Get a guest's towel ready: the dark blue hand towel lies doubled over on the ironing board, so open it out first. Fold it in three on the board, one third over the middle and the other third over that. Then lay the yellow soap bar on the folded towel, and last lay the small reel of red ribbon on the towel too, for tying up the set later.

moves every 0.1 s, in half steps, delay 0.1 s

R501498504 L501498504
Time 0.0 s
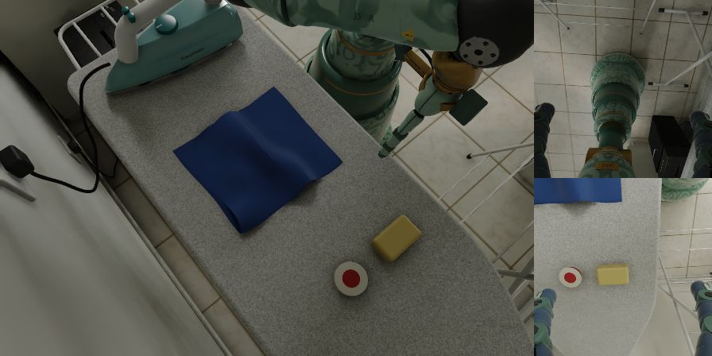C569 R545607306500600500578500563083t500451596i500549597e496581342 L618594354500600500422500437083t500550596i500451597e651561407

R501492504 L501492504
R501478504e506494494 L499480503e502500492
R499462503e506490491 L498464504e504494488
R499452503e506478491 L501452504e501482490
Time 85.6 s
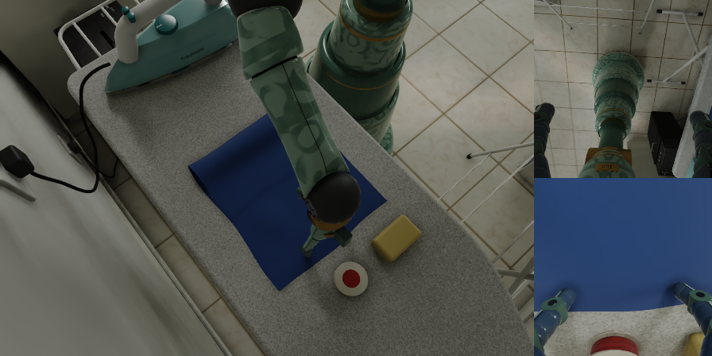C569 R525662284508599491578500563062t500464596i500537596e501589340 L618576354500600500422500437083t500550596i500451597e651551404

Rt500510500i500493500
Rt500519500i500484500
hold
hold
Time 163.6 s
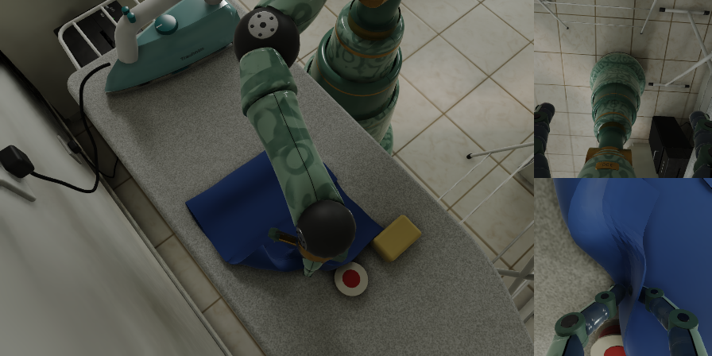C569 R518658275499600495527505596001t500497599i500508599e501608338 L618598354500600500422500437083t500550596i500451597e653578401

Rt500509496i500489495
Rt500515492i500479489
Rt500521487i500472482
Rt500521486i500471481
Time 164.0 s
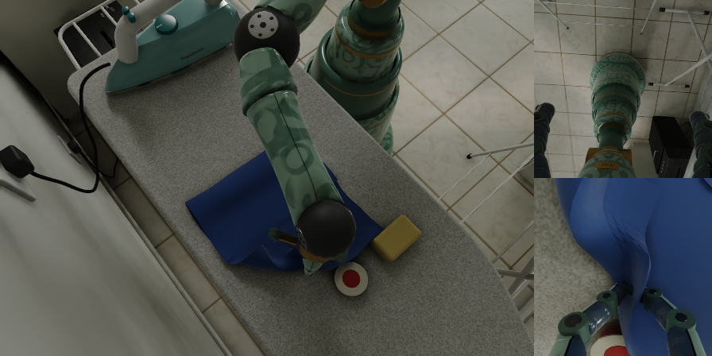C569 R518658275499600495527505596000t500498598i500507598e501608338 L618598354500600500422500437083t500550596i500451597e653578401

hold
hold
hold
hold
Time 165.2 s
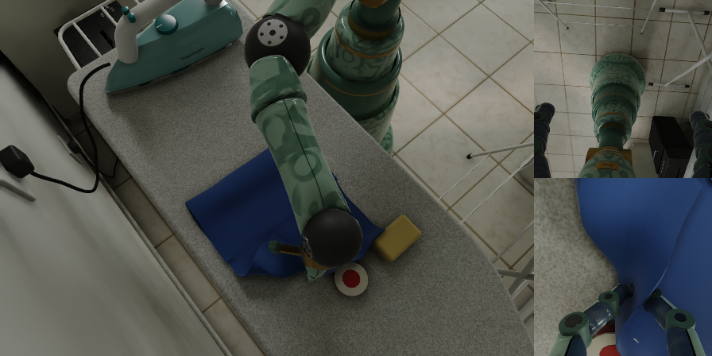C569 R518657272493600497505503600000t500499598i500507598e506609336 L618598354500600500422500437083t500550596i500451597e653578401

R500494493505468511500
R500496493505468511500
R500496493505470511500
R504496495503470512500
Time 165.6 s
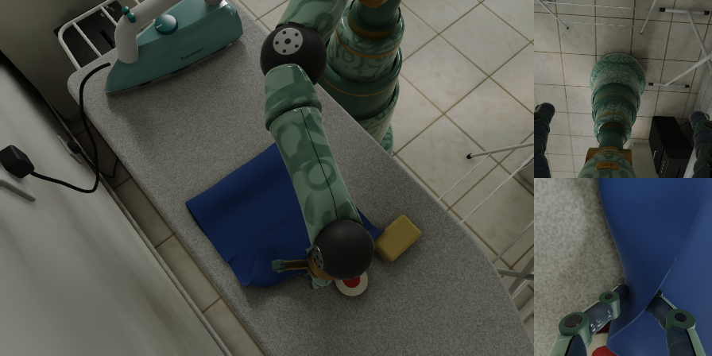C569 R517656270485599499481498598000t500499597i500507598e511610333 L618598354500600500422500437083t500550596i500451597e653578401

R504498495502470513500
R502500496503470515500
R502498496504470514500
R505498497504470514500
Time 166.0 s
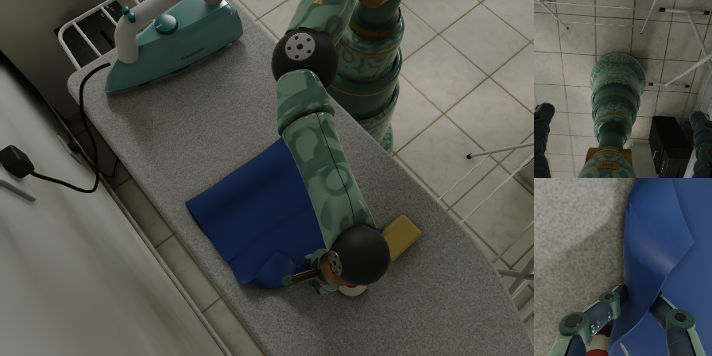C569 R518656268476597497459493591000t500500597i500507599e515610332 L618598354500600500422500437083t500550596i500451597e653578401

R505500497502470513500
R502500496502470513500
R501500497503472512500
R503498501503482508500
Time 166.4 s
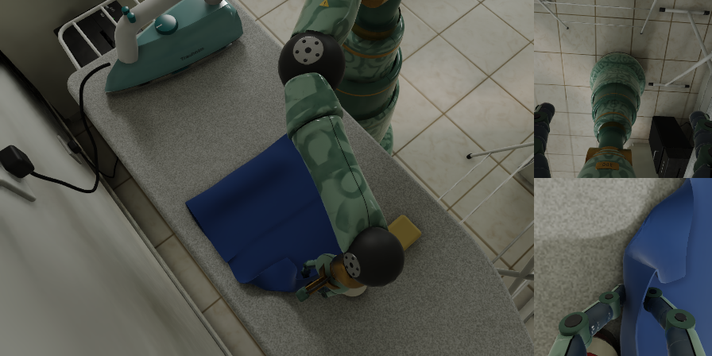C569 R518657266467594493441486580000t500500597i500508599e516610331 L618598354500600500422500437083t500550596i500451597e653578401

hold
hold
hold
hold
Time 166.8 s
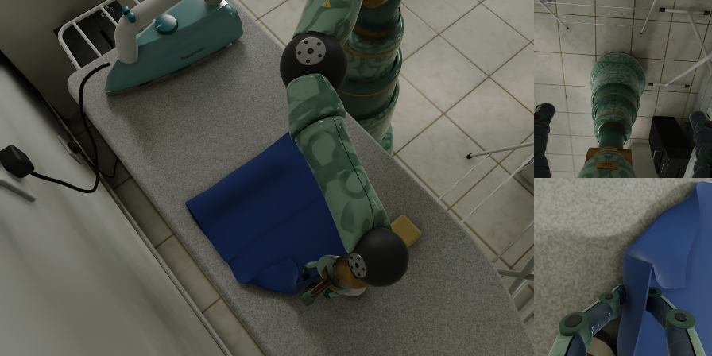C569 R518656266466594492439485578000t500500597i500508599e516610331 L618598354500600500422500437083t500550596i500451597e653578401

hold
R500498507
hold
hold
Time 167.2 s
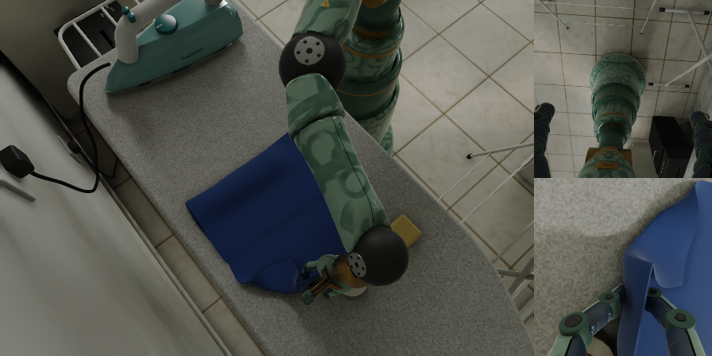C569 R518657266466594492439485578000t500500597i500508599e516610331 L618598354500600500422500437083t500550596i500451597e653578401

hold
hold
hold
hold
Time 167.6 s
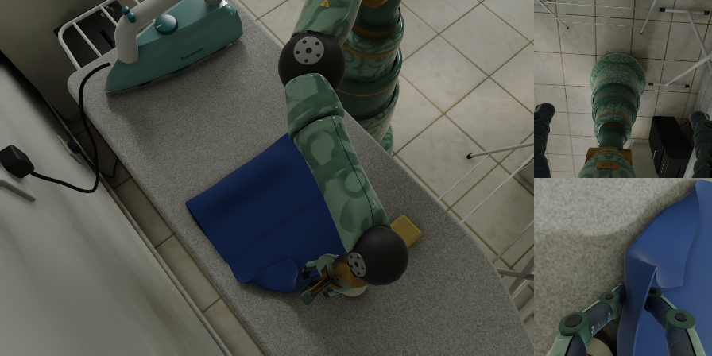C569 R518657266466594492439485578000t500500597i500508599e516610331 L618598354500600500422500437083t500550596i500451597e653578401

hold
hold
hold
hold
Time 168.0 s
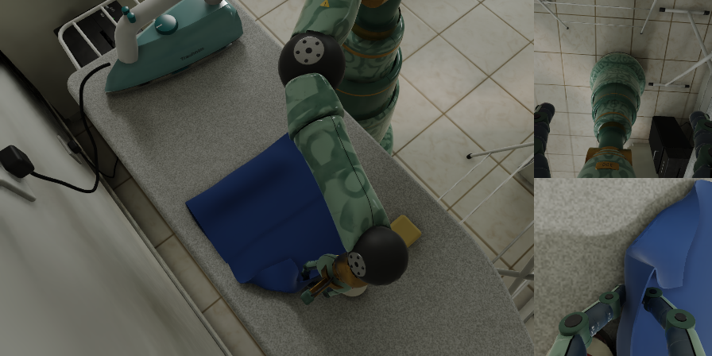C569 R518657266466594492439485578000t500500597i500508599e516610331 L618598354500600500422500437083t500550596i500451597e653578401

hold
Ri500471480
hold
hold
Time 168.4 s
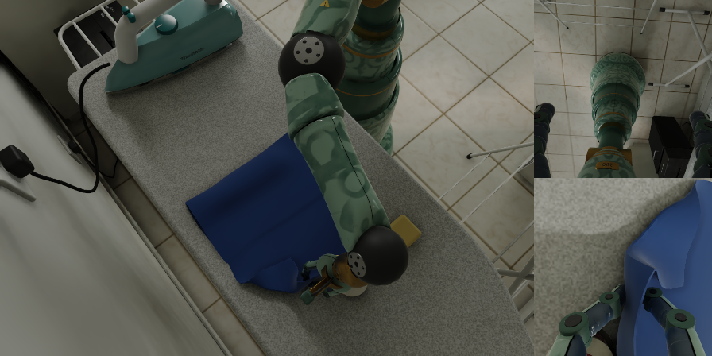C569 R518657266466594492439485578000t500500597i500508599e516610331 L618598354500600500422500437083t500550596i500451597e653578401

hold
hold
hold
hold
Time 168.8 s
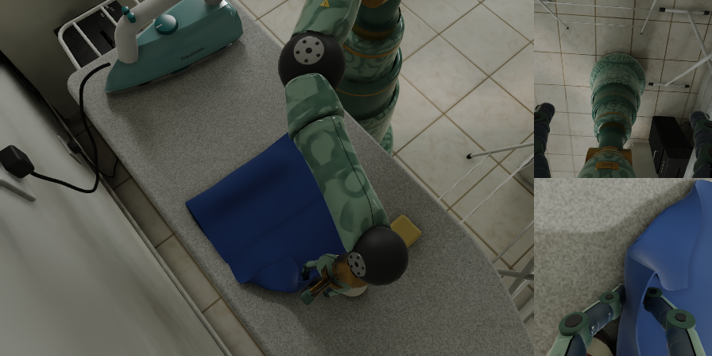C569 R518657266466594492439485578000t500500597i500508599e516610331 L618598354500600500422500437083t500550596i500451597e653578401

hold
hold
hold
hold
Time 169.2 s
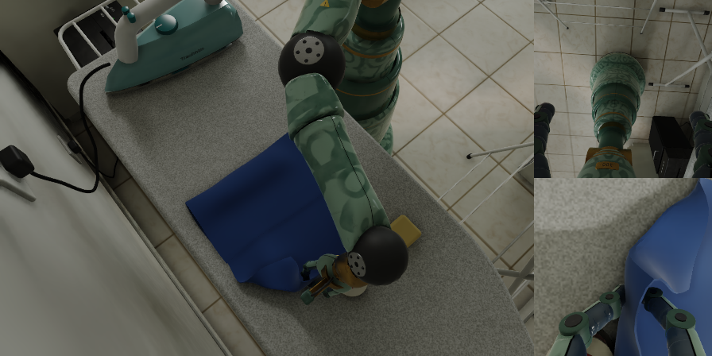C569 R518657266466594492439485578000t500500597i500508599e516610331 L618598354500600500422500437083t500550596i500451597e653578401

hold
hold
R501498504t500517488i500472481
R499500506t500508494i500481489
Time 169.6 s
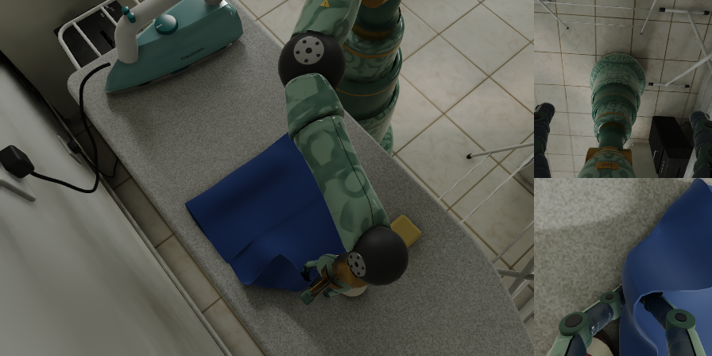C569 R518657266466594492439485578000t500500597i500508599e516610331 L618598354500600500422500437083t500550596i500451597e653578401

Rt500494499i500496496
R499500506t500487500i500504498
R499500506t500486500i500505498
R499500506t500489500
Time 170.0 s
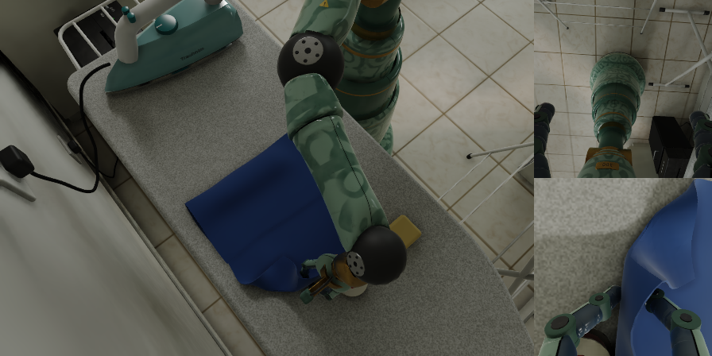C569 R518657267466594492439485578009t500490596i500510597e515610331 L618598354500600500422500437083t500550596i500451597e653578401

R493500500495498503500t500496500
R487498494493498507500i500501500
R485498491491498508500t500501500
R483498489489498509500
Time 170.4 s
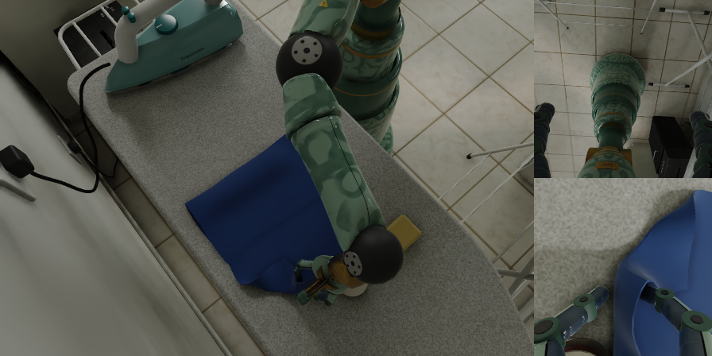C569 R516658265463592487439486578017t500486596i500513597e515611331 L618598354500600500422500437083t500550596i500451597e653578401

R483498489489498509500
R483498489491496508500
R485498491491496508500
R485498491489498509500
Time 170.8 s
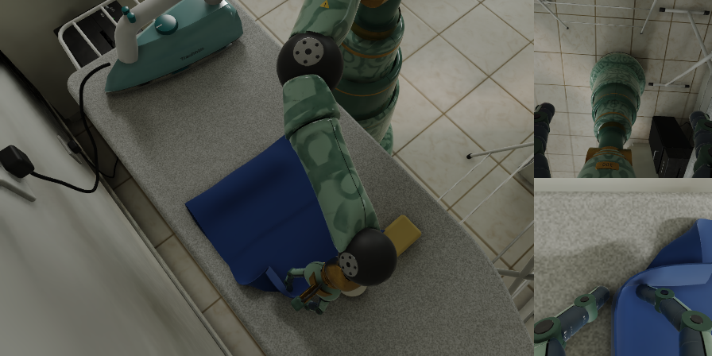C569 R512658261457588480438487577016t500486596i500513597e515611331 L618598354500600500422500437083t500550596i500451597e653578401

R485498491489498509500
R486498490492498510500
R492498496496498505500
hold
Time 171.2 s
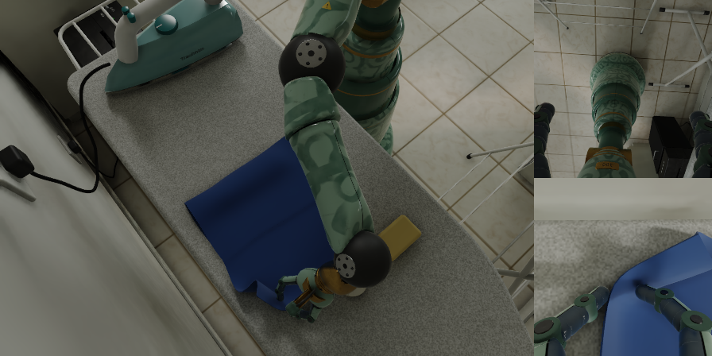C569 R509658259452584475437488577016t500486596i500513597e516611331 L618598354500600500422500437083t500550596i500451597e653578401

hold
hold
hold
hold
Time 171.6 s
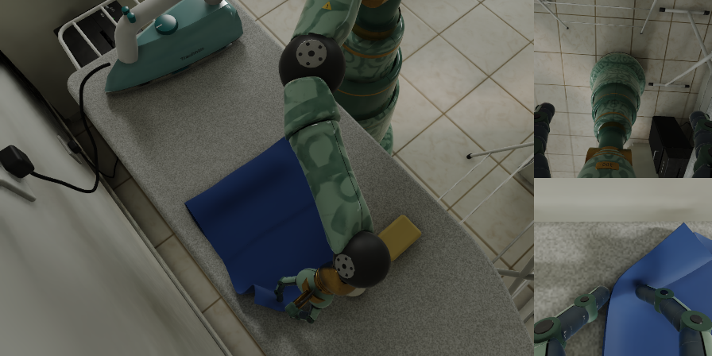C569 R509658259453584475437488577016t500486596i500513597e516611331 L618598354500600500422500437083t500550596i500451597e653578401

hold
hold
R508502512504500499500
R516504521509502496500
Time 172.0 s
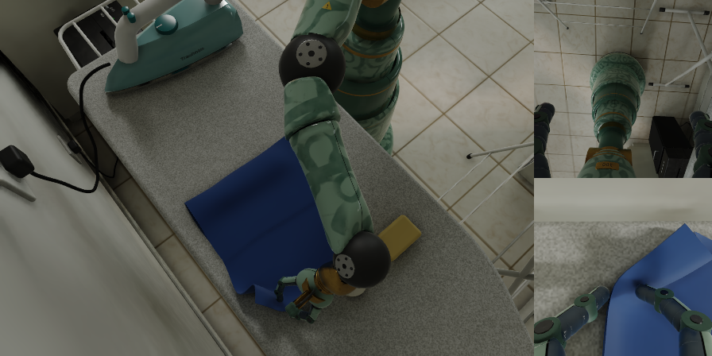C569 R510658259453585476437487577016t500486596i500513597e516611331 L618598354500600500422500437083t500550596i500451597e653578401

R521504525513502494500
R523500523514502496500
R523498523514502496500
R523498523513504494500
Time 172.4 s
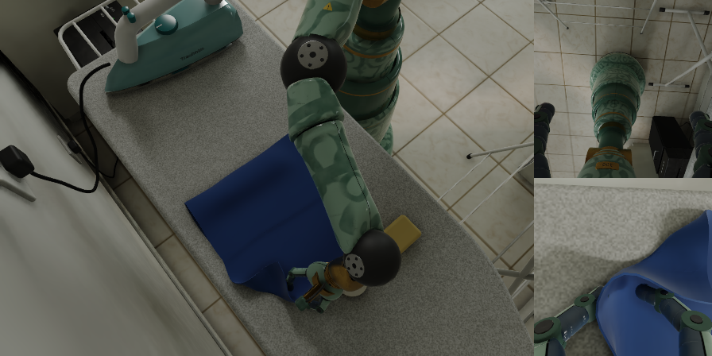C569 R514659264455588485438481576016t500486596i500513597e517612331 L618598354500600500422500437083t500550596i500451597e653578401

R523496523513504494500
R523496523511502495500
R523498523511502495500
R519498521511502495500
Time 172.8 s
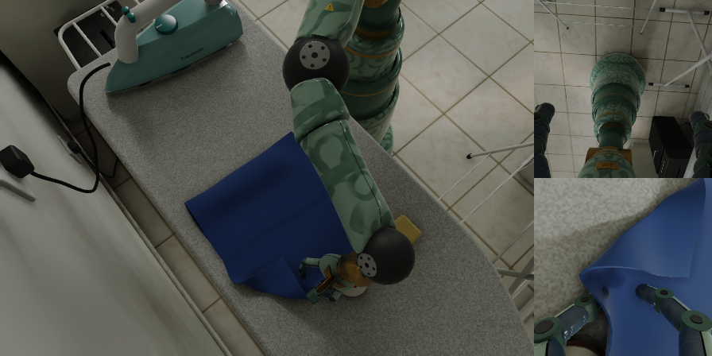C569 R519659268459591495439477576016t500486596i500513597e517612331 L618598354500600500422500437083t500550596i500451597e653578401

R512496514
hold
hold
hold
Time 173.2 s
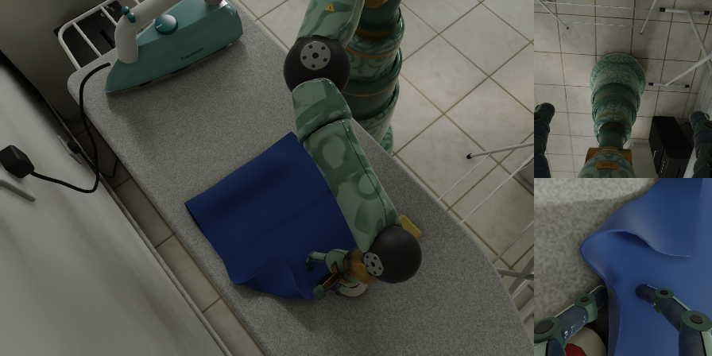C569 R521659270460592497439476575016t500486596i500513597e518612331 L618598354500600500422500437083t500550596i500451597e653578401

hold
R501498502t500504500i500495500
R503496501
R503496501t500504500i500495500
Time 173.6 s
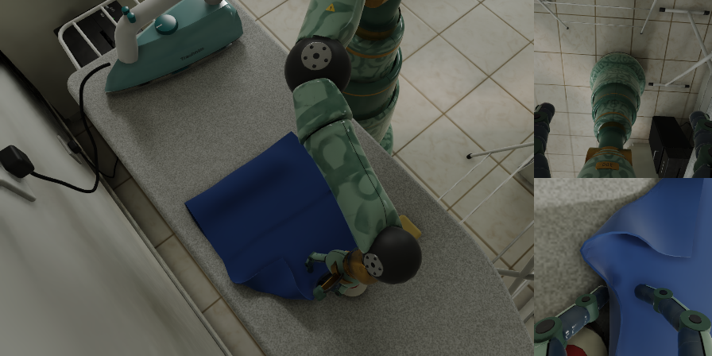C569 R521659269460592497439476575011t500489596i500510597e518612331 L618598354500600500422500437083t500550596i500451597e653578401

R503498501t500504500i500495500
R503498501t500504500i500495500
R503498501t500504500i500495500
R504498502t500504500i500495500
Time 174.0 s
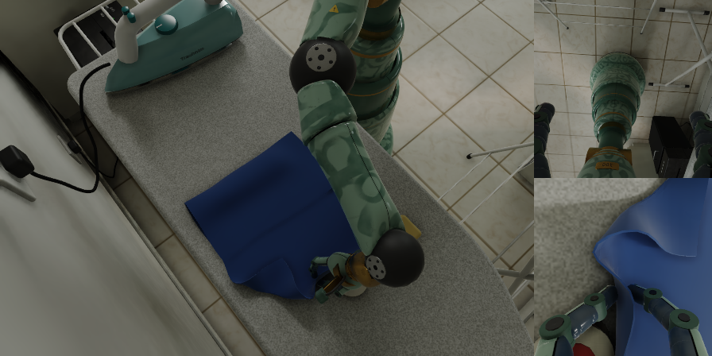C569 R522659268460592497439475575001t500493596i500505597e520612330 L618598354500600500422500437083t500550596i500451597e653578401

R506498501t500505500i500495500
Ri500494500
Rt500507499i500492499
Rt500508499
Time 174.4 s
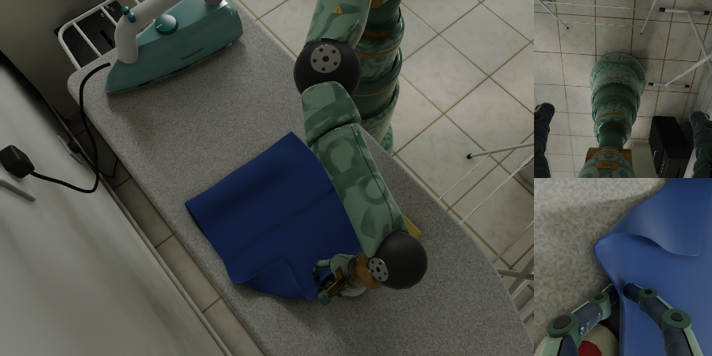C569 R522659268460592497439475575000t500493598i500505599e521612330 L618598354500600500422500437083t500550596i500451597e653578401

Rt500505498i500493497
Rt500513494i500482491
Rt500519489i500473483
Rt500522487i500469478
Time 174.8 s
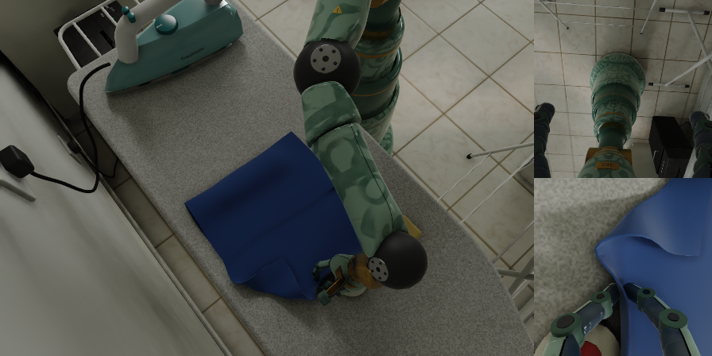C569 R522659268460592497439475575000t500494598i500504599e521612330 L618598354500600500422500437083t500550596i500451597e653578401

Ri500470478
Rt500521487
R499494506497500495500
R496484512491502482500
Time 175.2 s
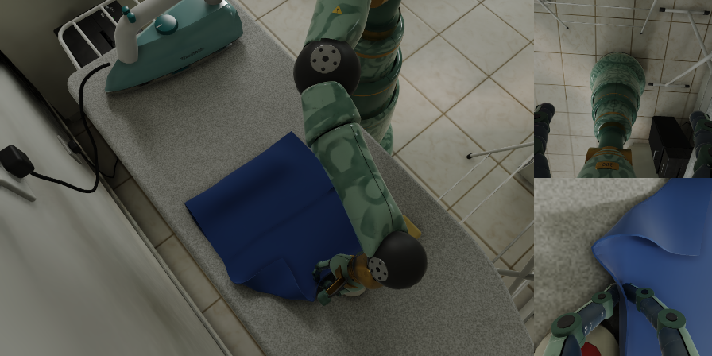C569 R522659268461592497438477575000t500495598i500503599e520612330 L618598354500600500422500437083t500550596i500451597e653578401

R494476520484502472500
R491474527480502470500
R494478530479502468500
R492484532477500469500
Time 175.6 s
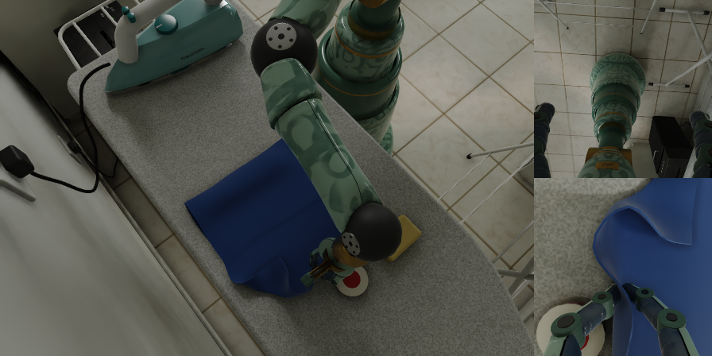C569 R521655272482597484437501578000t500495598i500503599e503607337 L618598354500600500422500437083t500550596i500451597e653578401

R490488533477498472500
R491490534477498472500
R490494535477498469500
R486498538476498470500
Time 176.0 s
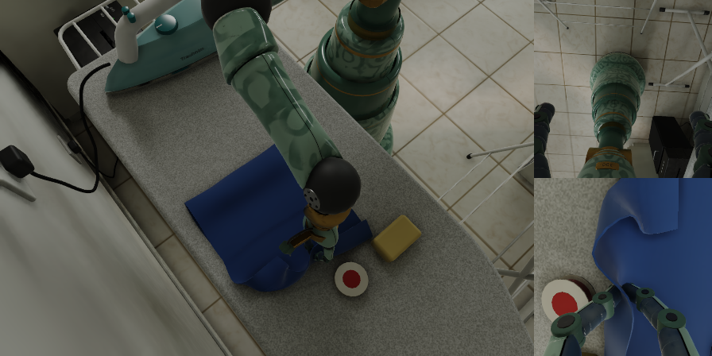C569 R519653279504595468439528574000t500496598i500504599e490594347 L618598354500600500422500437083t500550596i500451597e653578401

R486500540477498472500
R486504540478498474500
R486504533480498477500
R493500519
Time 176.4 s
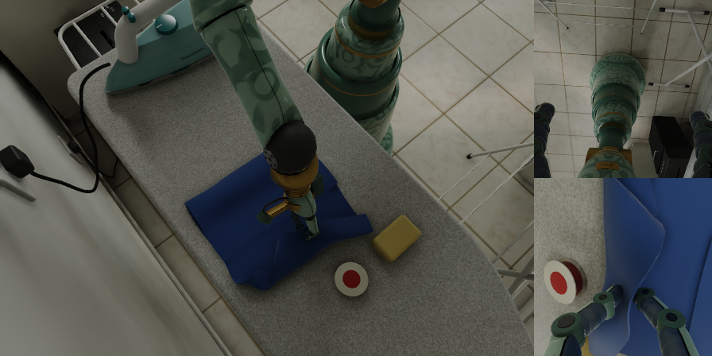C569 R516654286522586453446551567000t500496597i500504599e485583356 L618598354500600500422500437083t500550596i500451597e653578401

hold
R501498502
hold
hold
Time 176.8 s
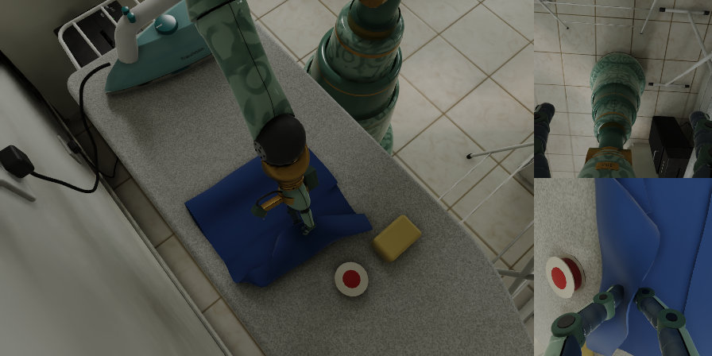C569 R516654287523585453447552567000t500496597i500504599e484583356 L618598354500600500422500437083t500550596i500451597e653578401

hold
hold
hold
hold
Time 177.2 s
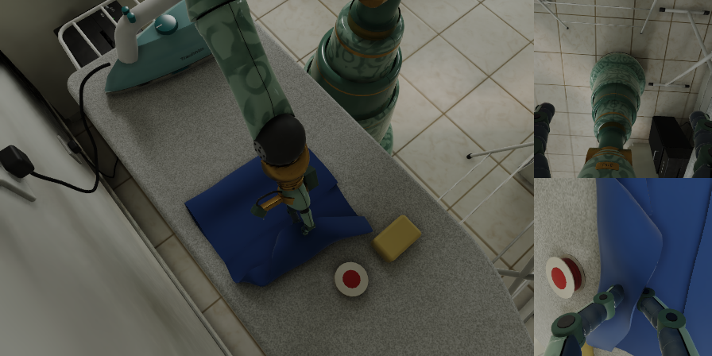C569 R516654287523585453447552567000t500496597i500504599e484583356 L618598354500600500422500437083t500550596i500451597e653578401

hold
hold
hold
hold
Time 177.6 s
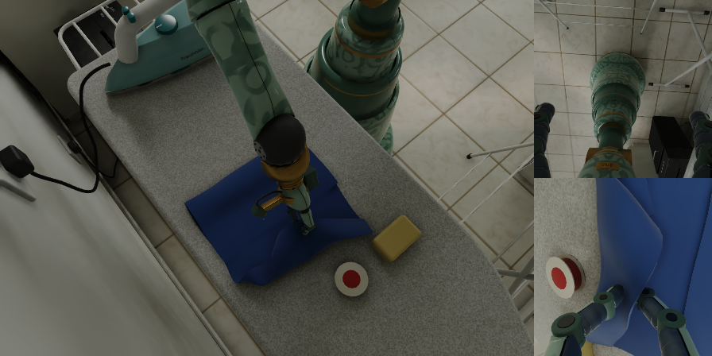C569 R516654287523585453447552567000t500496597i500504599e484583356 L618598354500600500422500437083t500550596i500451597e653578401

hold
hold
hold
hold
